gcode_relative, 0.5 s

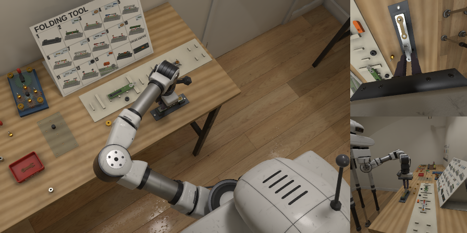R 695 -73 914, 0 0 -100, -100 -4 0, 13. Base. Camera 193 325 2143, 32 -30 -90, -52 -85 10

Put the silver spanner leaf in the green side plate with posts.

G91 G1 X-0.4 Y0.3 Z-1.6 A0.0 B0.0 C0.0 S9.2
